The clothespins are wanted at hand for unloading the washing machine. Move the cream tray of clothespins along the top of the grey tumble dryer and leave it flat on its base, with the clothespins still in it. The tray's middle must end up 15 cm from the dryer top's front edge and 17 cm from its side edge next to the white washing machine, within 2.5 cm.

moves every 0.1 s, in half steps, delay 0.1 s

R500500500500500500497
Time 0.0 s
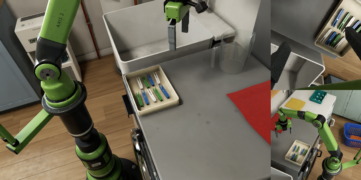C545 R523615417500600500451500413104

R500502500500502500500
R498508499500504500489
R495518497500510500500
R493526497500516500489
R489534495500524500500
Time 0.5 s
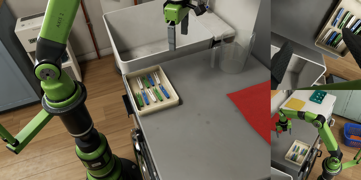C545 R523617417500600500447500415091

R487542494500528500483
R486550493500532500500
R488554492500534500480
R486556491500536500500
R485556491500538500480
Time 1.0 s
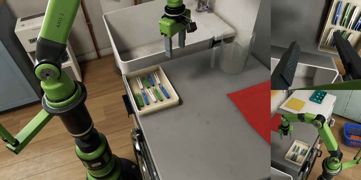C545 R519630415500600500425500434055

R483554490500538500500
R483552490500538500483
R485550491500536500500
R486548491500532500489
R489544490500528500500
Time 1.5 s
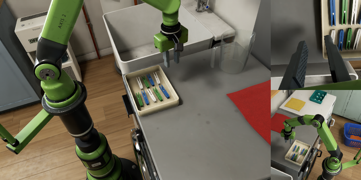C545 R515643413500600500408500461024

R491538491500524500496
R492528494500520500500
R493520497500514500500
hold
R498504499
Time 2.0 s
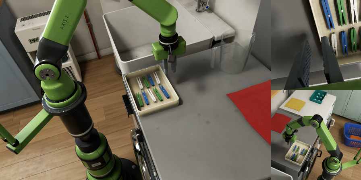C545 R513649412500600500403500475020

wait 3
R499502502
R497506501
R495510502
R496512500
R495512502
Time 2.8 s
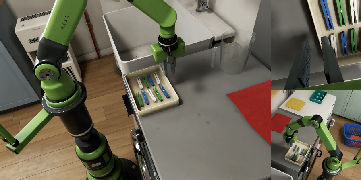C545 R513651412500600500403500475020

R496512500
R496512500
R497512501
R497512501
R497512501
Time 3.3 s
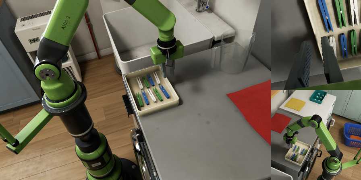C545 R512654412500600500403500475020

R497512501
R499512502
R500512500
R500512500
R500512500
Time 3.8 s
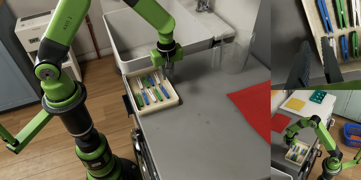C545 R511657412500600500403500475020

R500512500
R500512500
R499514497
R499514497
R501512498
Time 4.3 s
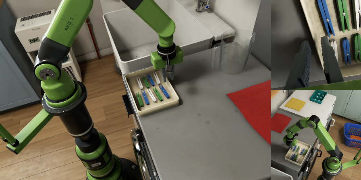C545 R511660412500600500403500475020

R500512500
R500512500
R500514500
R500512500
R502512501
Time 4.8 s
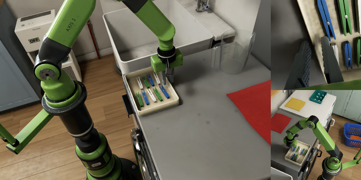C545 R511663412500600500403500475020

R500512500
R500512500
R498510499
R500506500
hold
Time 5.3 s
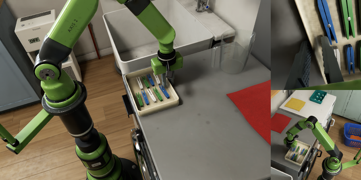C545 R511666412500600500403500475020

hold
hold
R502502501500500500480
R502506501
hold
hold
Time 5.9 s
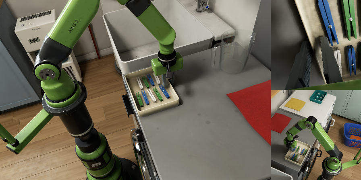C545 R511667412500600500403500475014

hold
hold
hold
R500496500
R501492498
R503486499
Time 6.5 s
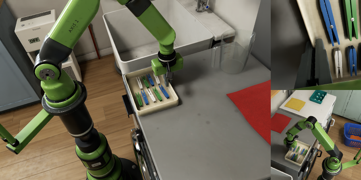C545 R512666412500600500403500475002

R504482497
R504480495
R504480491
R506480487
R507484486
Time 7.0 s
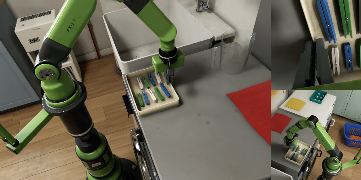C545 R513662411500600500403500475005

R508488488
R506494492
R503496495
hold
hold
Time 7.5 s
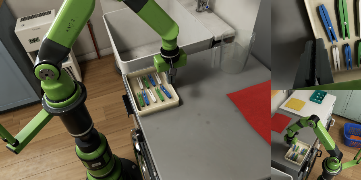C545 R514660408500600500403500475005

hold
R500500500500500500516
hold
hold
hold
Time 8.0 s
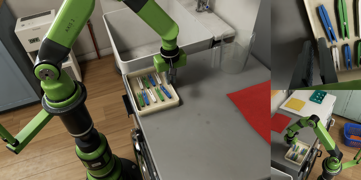C545 R514660408500600500403500475020

R500502500
R500506500
R498510499
R496512498
R496512498
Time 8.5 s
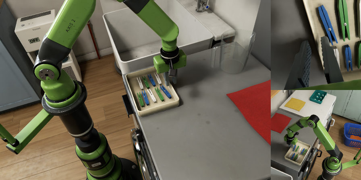C545 R513662408500600500403500475020

R498512499
R500512500
R500512500
R500512500
R500514500
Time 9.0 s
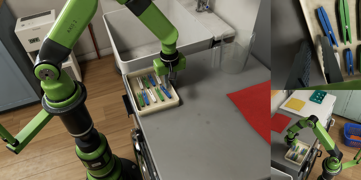C545 R513665408500600500403500475020

R500514500
R499514502
R500500500
hold
hold
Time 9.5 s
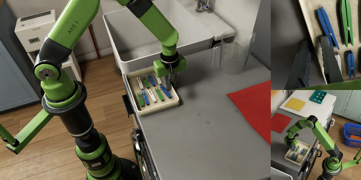C545 R513666408499600500403499475020

hold
hold
hold
R500500500500500500493
hold
hold
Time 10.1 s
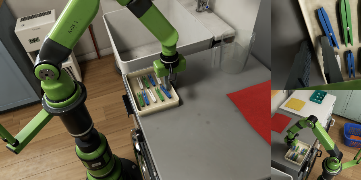C545 R513666408499600500403499475018

hold
R500502500
R500508500
R500512500
R500510500
hold
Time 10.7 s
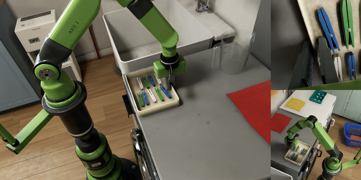C545 R513667408500600500403500475013

hold
R502500501501500498487
hold
hold
hold
hold
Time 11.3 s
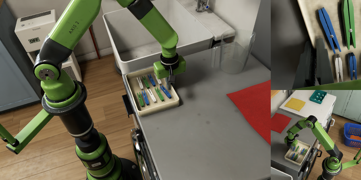C545 R514667408500600500403500475003

hold
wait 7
R500498496
R503498493
R505498489
R508500484
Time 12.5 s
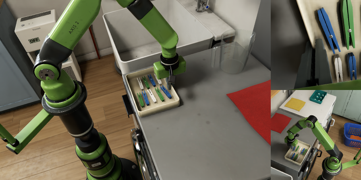C545 R514667407500600500403501475002

R509500480
R513498477
R516498475
R518498471
R519500469
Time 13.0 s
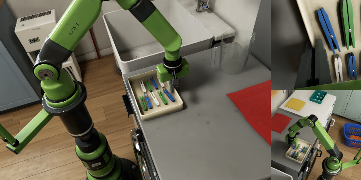C545 R516667403500600500403501475002

R520498467
R519498465
R518500462
R520500458
R522500457
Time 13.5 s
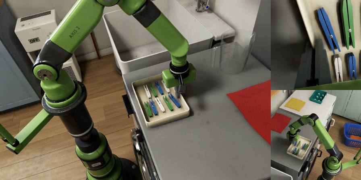C545 R521667394500600500403501475002

R524500458
R524500458
R522500457
R523498456
R525498456
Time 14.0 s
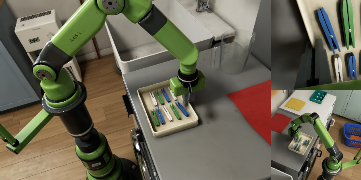C545 R526667383500600500403500475002

R525498456
R525498456
R524500454
R524500454
R524502454
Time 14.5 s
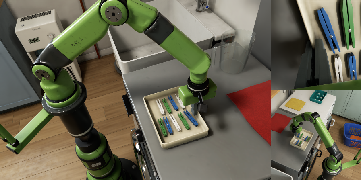C545 R532667372501600500403501475002

R524502458
R523502460
R525500461
R523500460
R522500462
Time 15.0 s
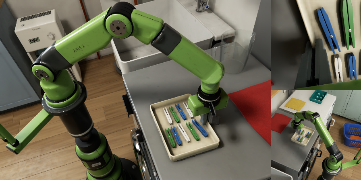C545 R538668361500600500403500475002

R519500465
R517500468500500500500
R516500470
R515500472
R513502477
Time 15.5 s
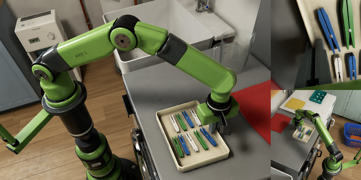C545 R542668353500600500403500475002

R512502479
R510502483
R509504485
R507504490
R505504494
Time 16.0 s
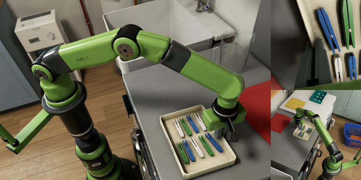C545 R545668348500600500403500475002

R504504497
hold
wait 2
R500504500500500500514
R500504500500500500509
hold
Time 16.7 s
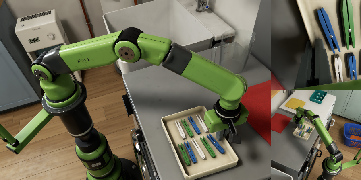C545 R546668347500600500403500475002

hold
hold
hold
R500496500
R500490500
R500480500
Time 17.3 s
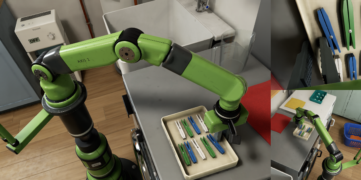C545 R546668347500600500403500475015

R497468501
R497454501
R498444499
R498436504500500500511
R499432513
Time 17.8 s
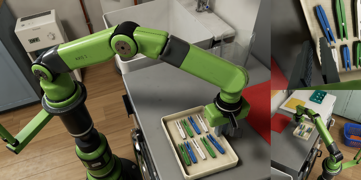C545 R546657347500600500403500475015

R497430525500500500532
R493428539
R487428556500500500540
R483428574500500500528
R479436587499500502535
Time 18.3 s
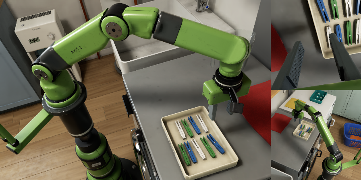C545 R544640356501600500403501475061

R476444597
R475454601502500501528
R471464599
R471476590
R474484578
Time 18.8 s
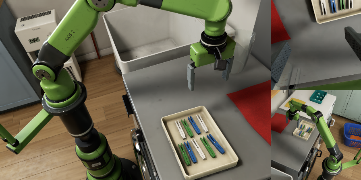C545 R539628378500600500403500475104

R483488560
R489494543
R493498523
R496500509500500500500
hold
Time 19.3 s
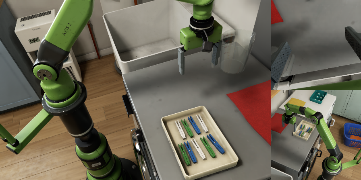C545 R535626392500600500403500475104

R500500500
hold
hold
hold
hold
